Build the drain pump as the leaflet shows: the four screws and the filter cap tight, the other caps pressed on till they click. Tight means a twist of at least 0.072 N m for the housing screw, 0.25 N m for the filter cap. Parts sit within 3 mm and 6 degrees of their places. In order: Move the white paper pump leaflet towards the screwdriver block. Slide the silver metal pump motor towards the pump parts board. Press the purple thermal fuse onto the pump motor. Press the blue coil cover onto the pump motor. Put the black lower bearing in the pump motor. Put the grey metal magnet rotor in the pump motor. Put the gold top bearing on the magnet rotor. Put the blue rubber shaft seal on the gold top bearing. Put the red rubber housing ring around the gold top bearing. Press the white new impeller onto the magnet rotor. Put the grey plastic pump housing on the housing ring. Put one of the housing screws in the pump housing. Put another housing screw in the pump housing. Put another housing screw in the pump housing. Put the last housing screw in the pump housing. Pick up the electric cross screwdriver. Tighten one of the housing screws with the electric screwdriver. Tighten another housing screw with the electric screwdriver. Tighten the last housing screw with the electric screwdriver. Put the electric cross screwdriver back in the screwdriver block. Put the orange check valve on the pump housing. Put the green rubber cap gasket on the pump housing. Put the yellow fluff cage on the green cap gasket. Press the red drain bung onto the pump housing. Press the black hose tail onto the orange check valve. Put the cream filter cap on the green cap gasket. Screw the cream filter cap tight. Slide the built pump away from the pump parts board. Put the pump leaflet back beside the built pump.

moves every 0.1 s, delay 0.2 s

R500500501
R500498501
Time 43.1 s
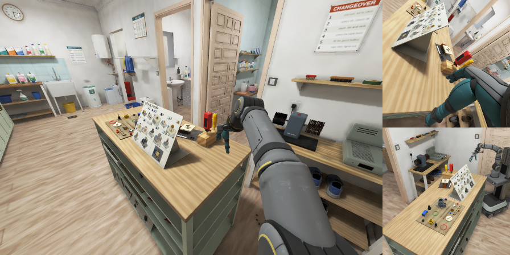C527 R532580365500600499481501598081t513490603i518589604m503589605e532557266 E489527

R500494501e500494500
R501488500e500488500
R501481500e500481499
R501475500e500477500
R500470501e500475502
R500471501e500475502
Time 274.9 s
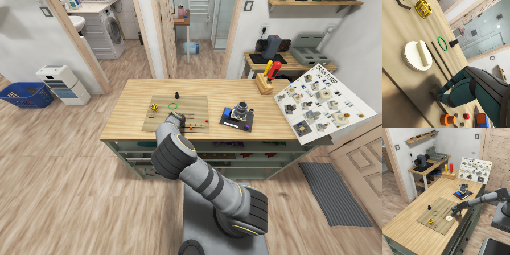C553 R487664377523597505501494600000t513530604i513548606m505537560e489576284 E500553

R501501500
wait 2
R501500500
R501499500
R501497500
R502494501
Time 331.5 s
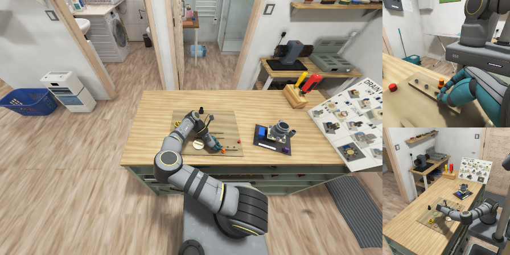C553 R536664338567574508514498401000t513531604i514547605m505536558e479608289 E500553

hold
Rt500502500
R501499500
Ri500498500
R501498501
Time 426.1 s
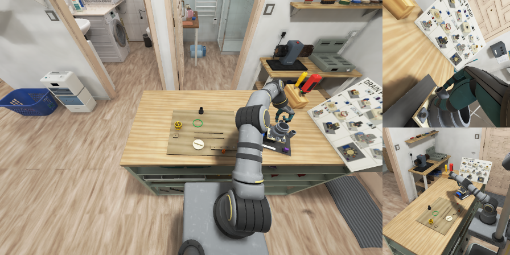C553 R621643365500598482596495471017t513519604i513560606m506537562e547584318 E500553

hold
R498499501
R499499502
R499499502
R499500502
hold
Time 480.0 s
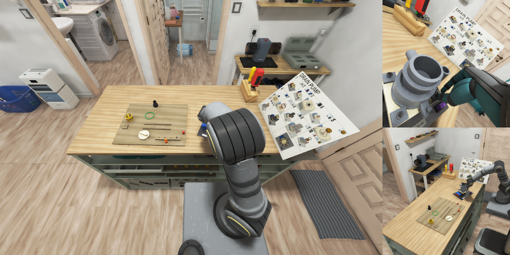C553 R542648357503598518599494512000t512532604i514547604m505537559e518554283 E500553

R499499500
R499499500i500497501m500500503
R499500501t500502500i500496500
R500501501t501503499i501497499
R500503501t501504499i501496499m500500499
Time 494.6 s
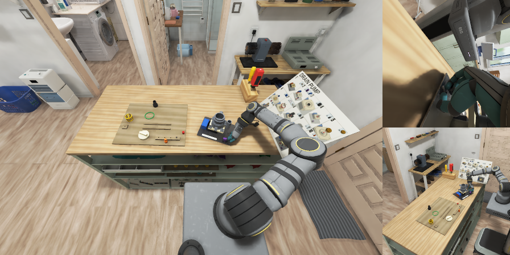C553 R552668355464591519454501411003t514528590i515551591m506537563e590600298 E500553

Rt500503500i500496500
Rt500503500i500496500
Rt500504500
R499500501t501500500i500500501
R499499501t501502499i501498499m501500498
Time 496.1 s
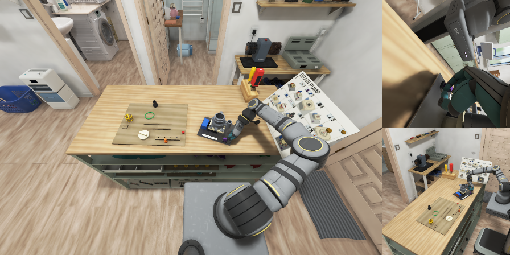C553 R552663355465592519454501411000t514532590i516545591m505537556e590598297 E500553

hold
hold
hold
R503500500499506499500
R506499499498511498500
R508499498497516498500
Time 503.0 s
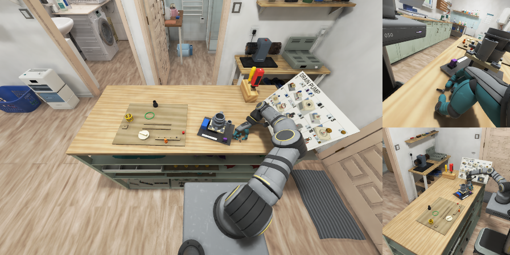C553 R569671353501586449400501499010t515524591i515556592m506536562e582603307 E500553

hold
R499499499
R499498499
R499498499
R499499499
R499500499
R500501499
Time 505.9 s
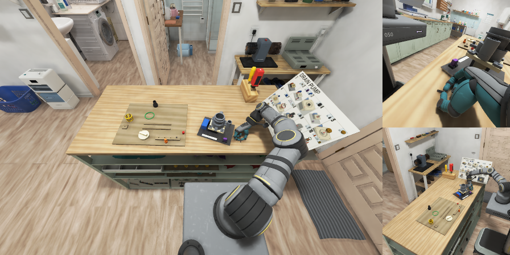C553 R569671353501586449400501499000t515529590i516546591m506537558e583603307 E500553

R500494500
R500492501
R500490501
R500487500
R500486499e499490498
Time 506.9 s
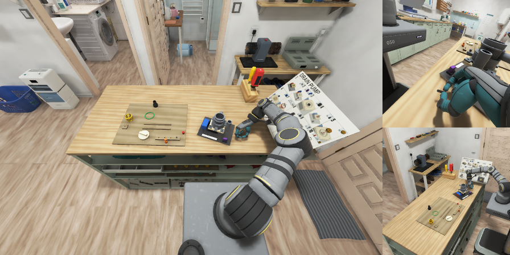C553 R569664353501586449400501499000t515529590i516546592m506537558e583598306 E500553

R500495499504499500500
R499489498508498500500
R496484497513497500500
R493482496516496500500
R492484495517495500500
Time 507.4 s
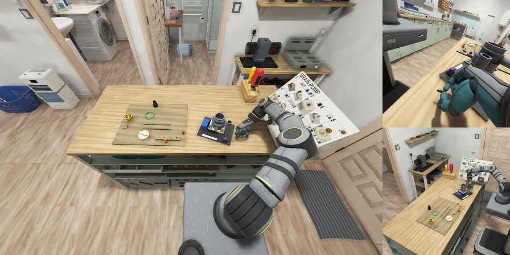C553 R569662352502589455400501498000t515529590i516546592m506537558e584596304 E500553

R491487494518495500500
R491489494518495501500
R490489494518496501500
R489490494518495501500
R488490494518495500500
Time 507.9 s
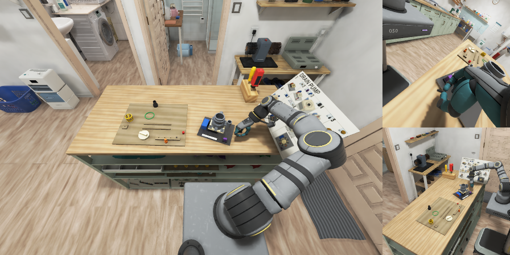C553 R565656351504598480400503491000t515529590i516546592m506537558e587584293 E500553

R487491495518495500500e500481473
R487491495518496500500
R486492496518496501500
R485492498518495501500
R483492500518495501500
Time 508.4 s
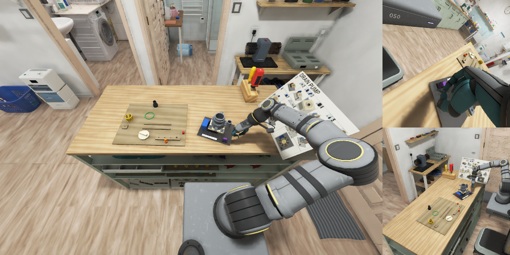C553 R560652350505599509401506485000t515529590i516546592m506537558e588575280 E500553

R480492503518495500500
R478493505518495500500
R477494507518495500500
R478495508518495501500
R479496508517495501500
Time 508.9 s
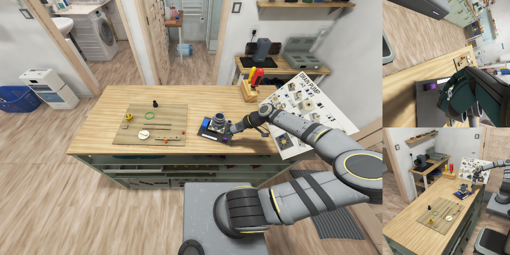C553 R551648351503593536403511480000t515529590i516546592m506537558e589572271 E500553

R483497507515496501500
R487499506512497500500
R490501507
R491503509
R493504510
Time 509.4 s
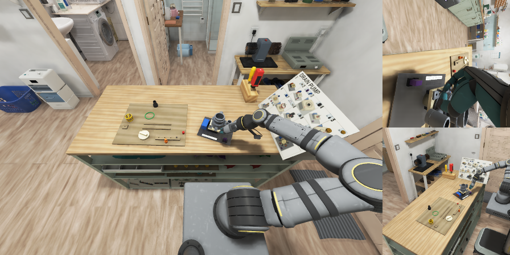C553 R543646355499582557404515477000t515529590i516546592m506537558e591574267 E500553

R495505511
R497505511
R497505510
R498503507
R499501504501500500500
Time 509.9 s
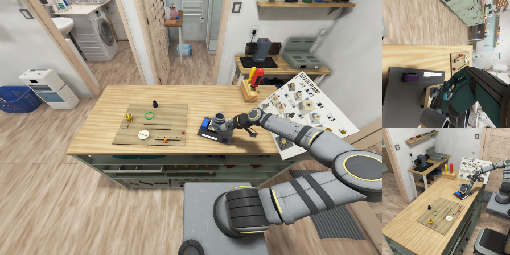C553 R540648359499582558404515476000t515529590i516546592m506537558e591575272 E500553

hold
hold
hold
R500500500505498500500
R499500500511495501500
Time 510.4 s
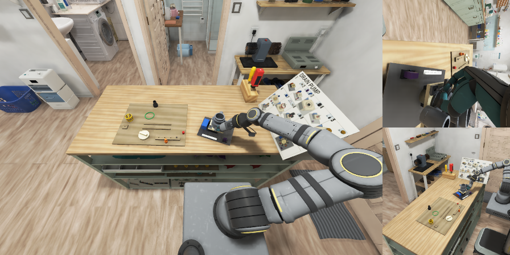C553 R540649361499581558404516477000t515529590i516546592m506537558e591576274 E500553

R499501500514494501500
R500502500513494501500
R500502501509496500500
hold
hold
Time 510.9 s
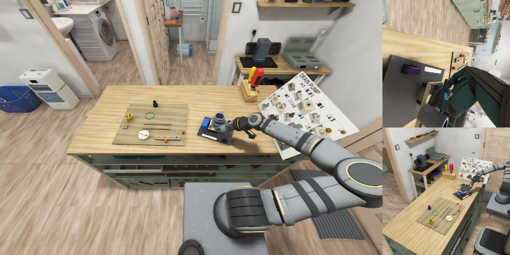C553 R539649361494572569405518473000t515529590i516546592m506537558e595581270 E500553

hold
R500501500
R500503500
hold
R500502500
R500501500
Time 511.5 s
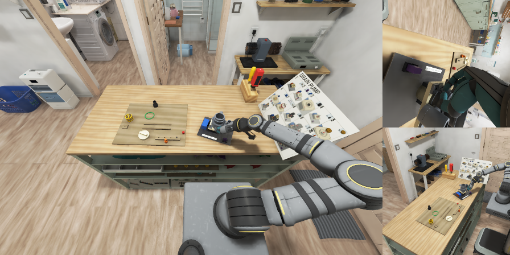C553 R539650361493569572406519472000t515529590i516546592m506537558e596582269 E500553

hold
R499501501
hold
hold
hold
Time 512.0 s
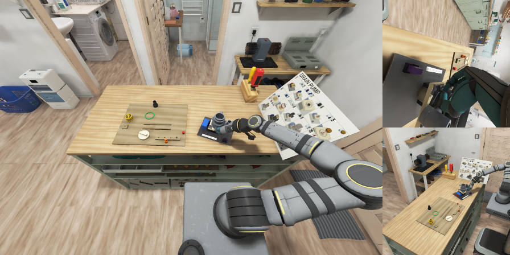C553 R539650361493569572406519472000t515529590i516546592m506537558e596583270 E500553

R500500500
hold
hold
R500501500
hold
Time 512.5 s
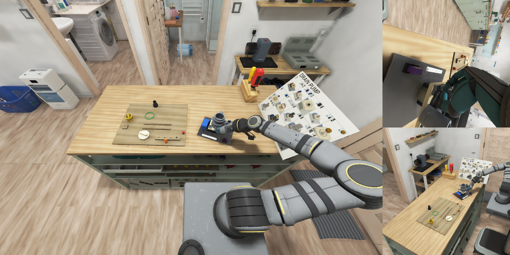C553 R539650361493569572406519472000t515529590i516546592m506537558e596583270 E500553

hold
R500500501
hold
hold
R501500500501500502500
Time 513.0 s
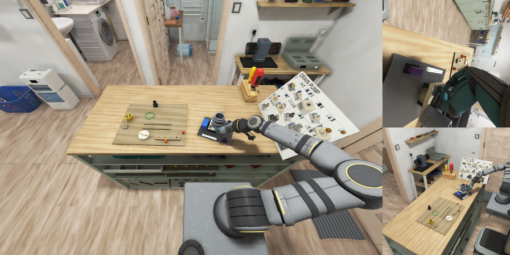C553 R539651361493569572406519472000t515529590i516546592m506537558e596583270 E500553

R502500500503500504500
R502500500504500506500
R502500500505500507500e508517491
R501500500505500507500
R501500500505500506500
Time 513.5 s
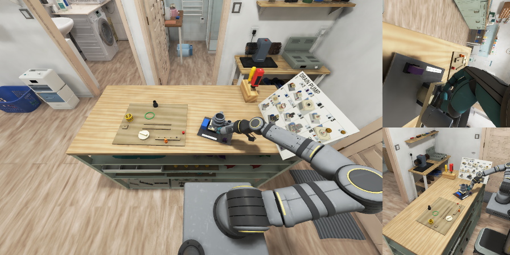C553 R539651361490567574405515473000t515529590i516546592m506537558e598586268 E500553

R501500500503500504500
hold
hold
hold
hold
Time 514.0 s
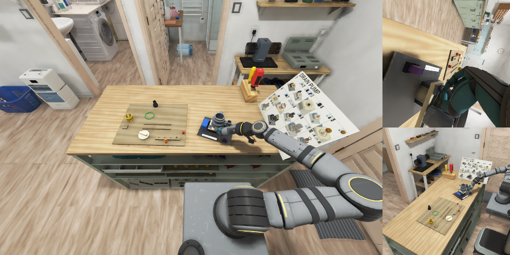C553 R540650361485562577404510474000t515529590i516546592m506537558e600592265 E500553

R500501500502501503500
R500501499504502505500
R500502499505502507500
R501501499506502507500
R501501500506501507500
R501500500505501507500
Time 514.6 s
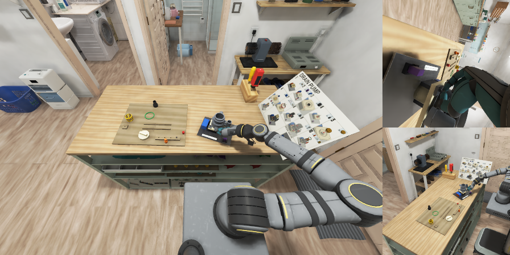C553 R540651361483557580403505476000t515529590i516546592m506537558e601596262 E500553

hold
R500500500502501502500
hold
hold
hold
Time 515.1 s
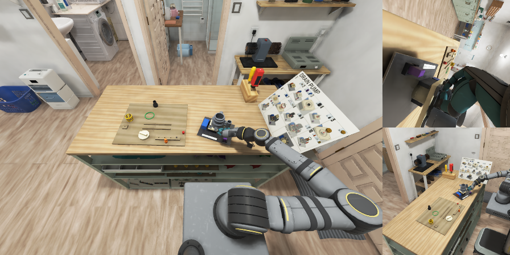C553 R540651360480551584403500477000t515529590i516546592m506537558e603605258 E500553

hold
hold
R500501500
hold
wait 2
Rt501502500i500498499
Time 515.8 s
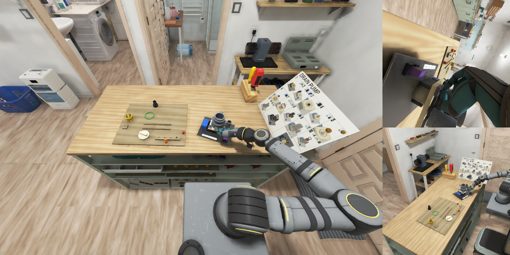C553 R540651360481551584403500478000t514529590i516546592m506537558e603605258 E500553

Rt500501500i500499500
Rt500499500i500501500
Rt500498500i500502500
Rt500497500i500503500
Rt500497500i499505500m500500501
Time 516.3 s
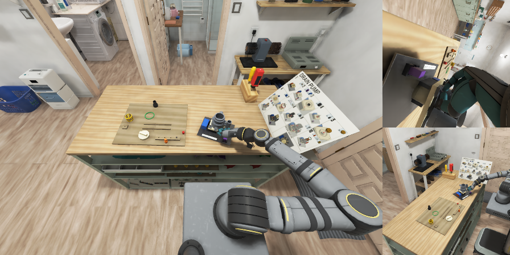C553 R540651360481551584403500478000t514528590i516546592m506537558e603605258 E500553

R500500501t500499500m500500503
Ri499503500m500500504
hold
hold
R501495497493499500500e498482503
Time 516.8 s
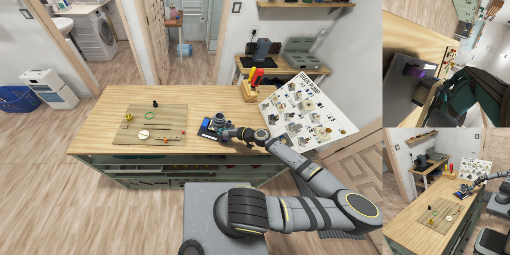C553 R540651360481551584403500478006t514526590i515552592m506536561e603605258 E500553

R502491494487499499500
R503491495482499499500
R502494499481499499500
R502496502480498499500
R501497503479498499500
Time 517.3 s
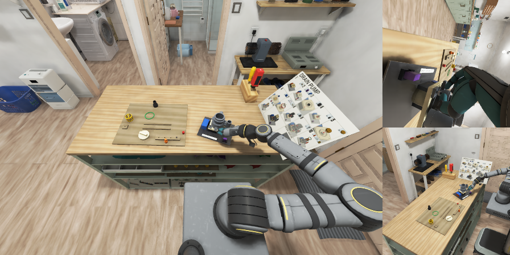C553 R541649359480561577403498477006t514526590i515552592m506536562e602597260 E500553

R501497503479498499500
R500497503479499499500
R501497503480499499500
R501497503482499499500
R501498502488499499500
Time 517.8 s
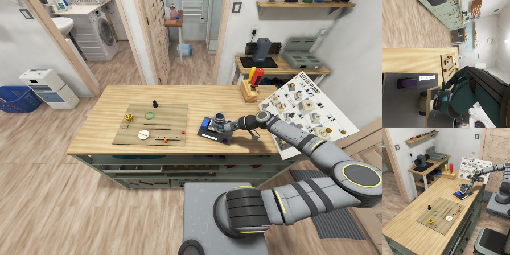C553 R541649359480584550403491476006t514526590i515552592m506536562e597587271 E500553

R500499501
hold
hold
R503505498
R505510496
R505513497
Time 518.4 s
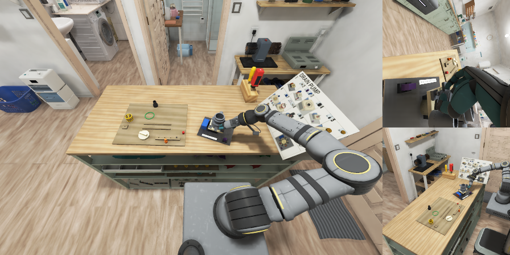C553 R541648359480590538403489477006t514526590i515552592m506536562e594584277 E500553

R503513499
R501509501
R500504502
R500501502
R500500502
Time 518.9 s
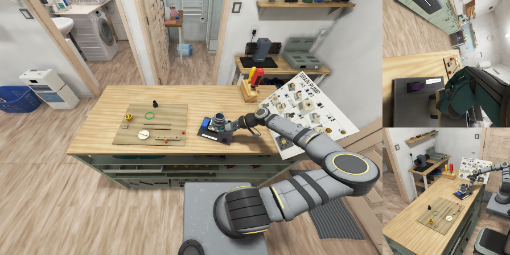C553 R543653358480590538403489476006t514526590i515552592m506536562e596586277 E500553

R500500502
R500500502
hold
hold
hold
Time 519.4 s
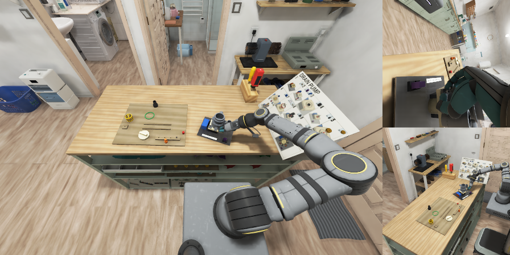C553 R543653358480590538403489476006t514526590i515552592m506536562e596586278 E500553

hold
R498499501
R496499501
R495499502
R496499503
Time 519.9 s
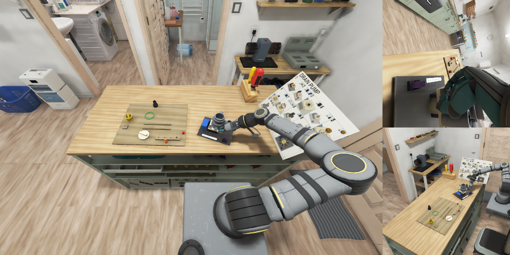C553 R543653359480590538403489477006t514526590i515552592m506536562e596586278 E500553

R497499505
R498499505
R499500503
R501500502t500501500
hold
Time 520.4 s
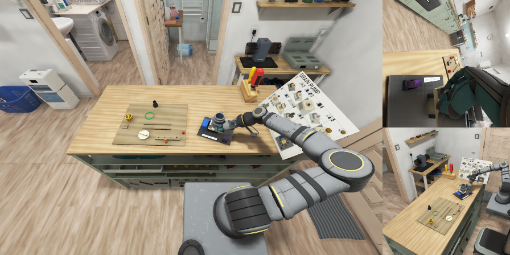C553 R541653360480590538403489477006t514526590i515552592m506536562e595586279 E500553

hold
R501500501
hold
R501500501
hold
Rt500499501
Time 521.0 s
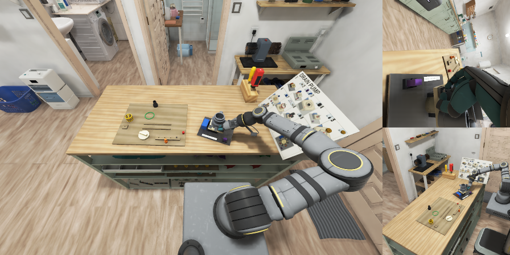C553 R542653361480590539403489477004t515528590i515552592m506536562e595587280 E500553

hold
Rt500498501
hold
R499500500
Rt499499500
R498499499
R497497499499500500500
R499490497498501500500
R501483495497503499500e494484493
R502479495495507497500
R501481497493509496500t500501500
